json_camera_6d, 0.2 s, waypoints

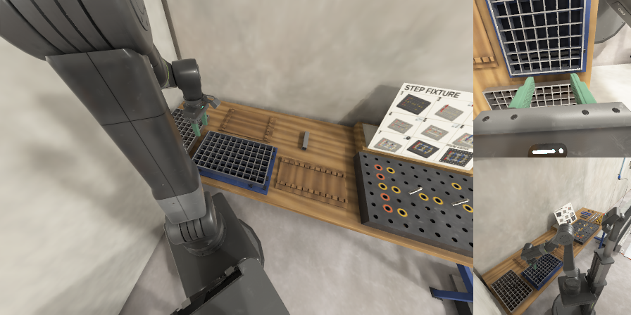R -149 -125 664, 0 59 81, -31 77 -56, 59. Base. Head -32 54. Camera 659, 0 -58 -81
{"arm": {"position": [-0.149, -0.125, 0.664], "rotation": [0.949, 0.256, -0.184, -0.315, 0.769, -0.556], "gripper": 0.059}, "base": [0.000, 0.000, 0.000], "head": [-0.551, 0.948]}

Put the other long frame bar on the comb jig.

{"arm": {"position": [-0.151, -0.132, 0.663], "rotation": [0.949, 0.257, -0.182, -0.315, 0.769, -0.556], "gripper": 0.059}, "base": [0.000, 0.000, 0.000], "head": [-0.552, 0.948]}
